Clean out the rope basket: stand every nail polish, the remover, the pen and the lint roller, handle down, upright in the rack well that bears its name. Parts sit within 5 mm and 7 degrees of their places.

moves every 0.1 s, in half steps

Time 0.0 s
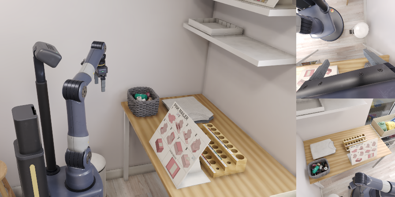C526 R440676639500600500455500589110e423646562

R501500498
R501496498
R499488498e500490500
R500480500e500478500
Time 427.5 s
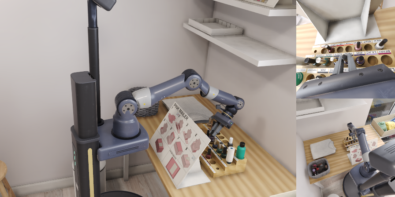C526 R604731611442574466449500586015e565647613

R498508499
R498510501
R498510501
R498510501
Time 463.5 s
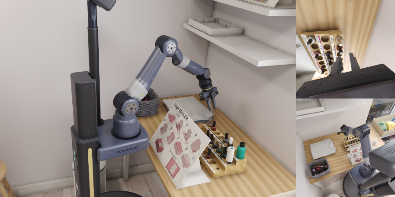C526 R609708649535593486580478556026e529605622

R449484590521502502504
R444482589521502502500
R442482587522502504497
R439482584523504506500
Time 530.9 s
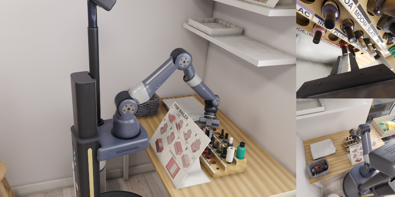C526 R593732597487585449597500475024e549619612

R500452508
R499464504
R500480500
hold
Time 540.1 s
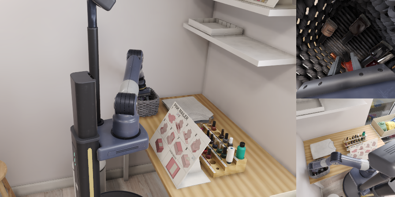C526 R509753739527596495405527514032e488641677

R503506497
R501504498
R501504498
hold
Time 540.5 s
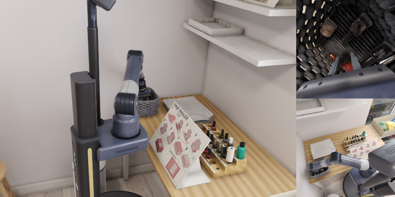C526 R510755738527596495405527514032e488642678

hold
hold
R499498498500498500493
hold
hold
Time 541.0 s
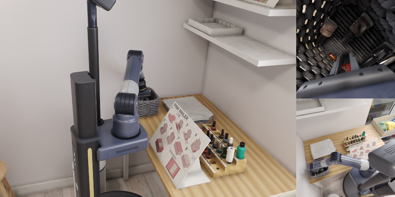C526 R510755738527596495405527513025e488642678

R500498500500500500493
hold
R499498498500502500493
hold
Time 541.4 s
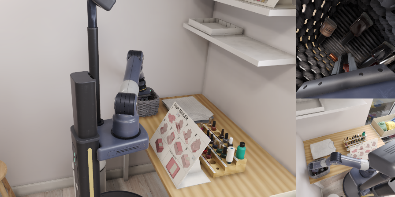C526 R510755739527596494405527514018e488643678

hold
hold
hold
R499496498
R499492496
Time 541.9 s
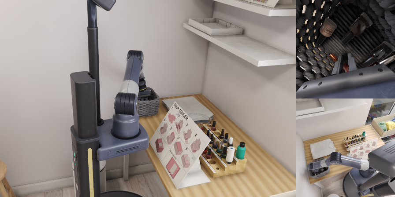C526 R510754738527596494405527514017e488642678

R496486495
R494478493
R491464490
R491450490
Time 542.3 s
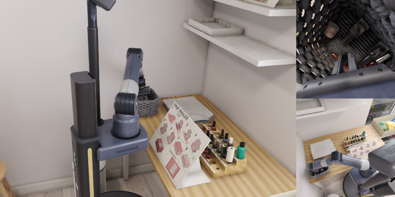C526 R508748737527596494405527514017e488638676

R491434492
R491424492
R491420492500498500500
R493422490
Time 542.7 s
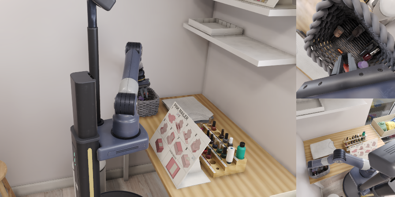C526 R507732736527596495405527513017e486628670

R498424486498494501500
R503428480499490502500
R509434473497482505500
R512440463496476507500
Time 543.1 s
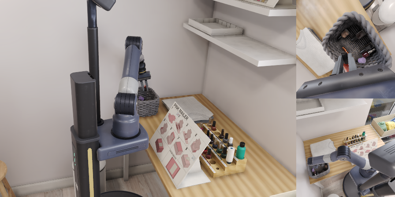C526 R508717731525597496403525502017e487617662

R516446454496472507500
R517450449498468507500
R513452444498466507500
R513454442498466507500
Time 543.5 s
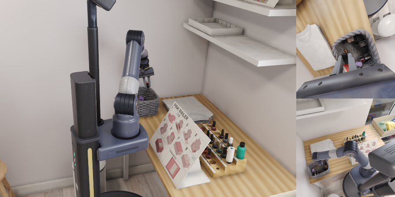C526 R511707720520598500404519478017e489606650

R511462443498466507500
R509470445498466507500
R507480446497466505500
R508490448497466505500
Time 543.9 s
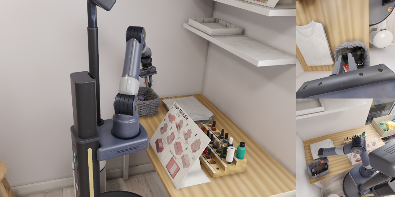C526 R513701708515599503413514453017e490598638

R507502452498466507500
R506514457498466507500
R507524460497466505500
R506530463497466505500
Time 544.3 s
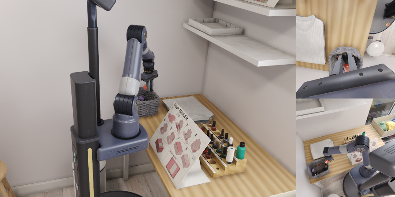C526 R514705699509599504427509432017e491595632

R507538465499466504500
R507546467499468504500
R510554468497468505500
R508560471497468505500
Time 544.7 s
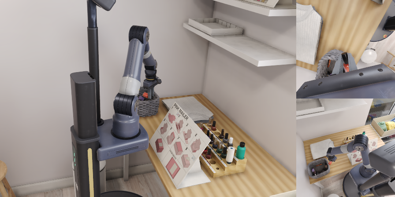C526 R516716692505600504446506416017e494596634

R508568471497468505500
R508570469497468505500
R509570466497468505500
R506568463497468505500
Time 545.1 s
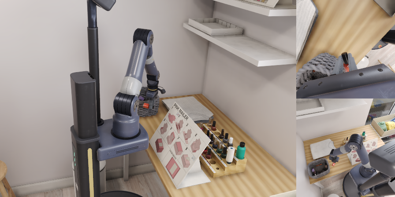C526 R518732686500600502469502405017e500601641

R504564463499470504500
R500562465499472504500
R501558468499478502500
R504552476498486501500
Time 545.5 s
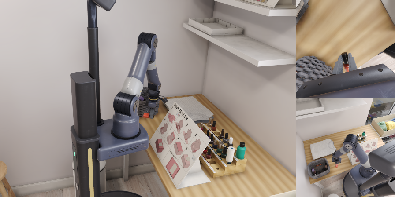C526 R518746679497600500487500401017e506608648

R502542487500494500500
R500534494
R499522496
R499514498
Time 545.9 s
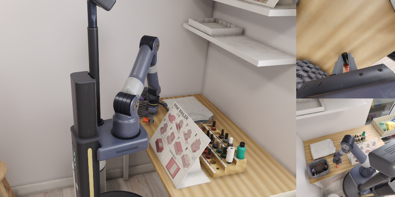C526 R518753678497600500488500401017e509614653

hold
hold
hold
R499500498
hold
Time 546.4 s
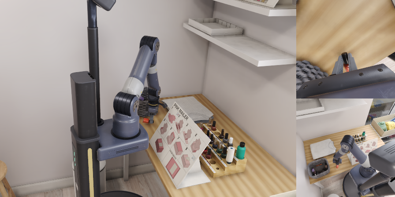C526 R518753678497600500488500401017e509614654

R501502498
R501504498
R501506498
R499508498
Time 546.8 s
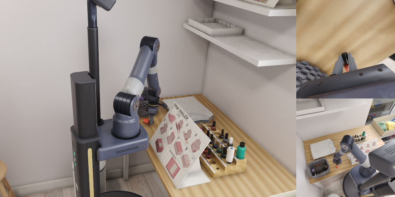C526 R518755678497600500488500401017e509615654

R499508498
R499508498
R499508498
R499510498
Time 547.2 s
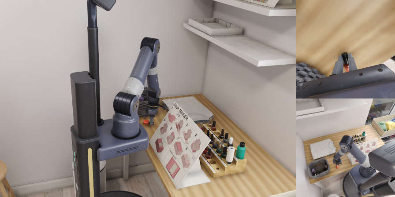C526 R518757678497600500488500401017e510617656

R499510498
R501506498
R499498498
hold
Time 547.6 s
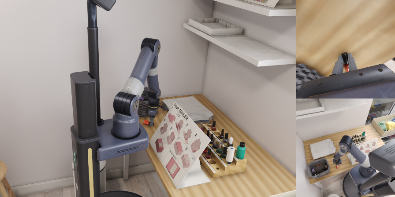C526 R518758678497600500488500401017e510618656

hold
hold
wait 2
R501498498500498500527
hold
